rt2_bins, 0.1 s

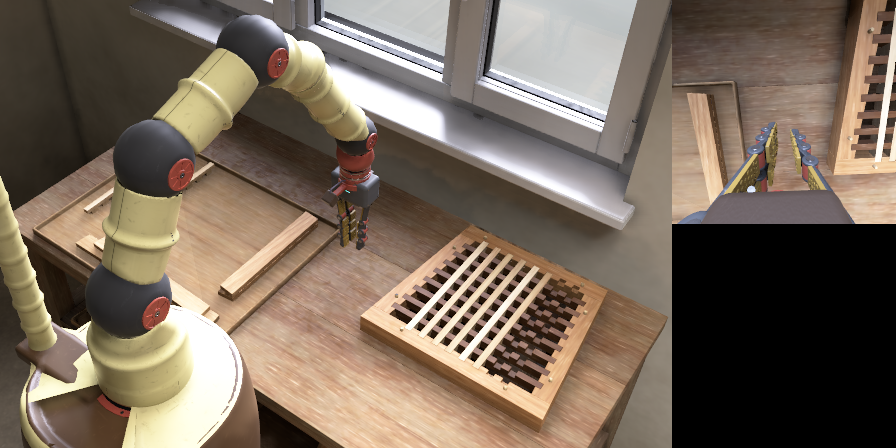R 613 -21 112, 0 -1 -100, -2 -100 1, 20. Base. Camera -485 -761 1388, 59 43 -68, 58 -81 0

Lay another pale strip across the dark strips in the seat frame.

0 125 146 128 128 128 128 216 128 128 128
